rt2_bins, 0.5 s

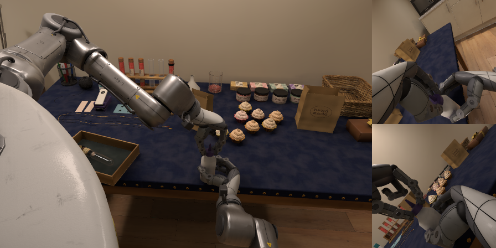R 567 211 56, 3 100 -9, 100 -3 0, 37, tips 14 23 134, 25 77 135, 7 77 135, -11 78 131. L 571 209 114, 3 0 -100, -94 33 -3, 18, tips 15 -28 134, 26 -61 136, 7 -63 135, -11 -46 60. Camera 78 -228 631, 56 62 -55, 75 -66 2

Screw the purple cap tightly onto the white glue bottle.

0 128 128 128 128 128 128 199 127 128 128 128 128 128 128 128 128 128 128 128 127 127 128 127 129 60 246 127 128 128 128 128 128 128 128 128 128 128 128
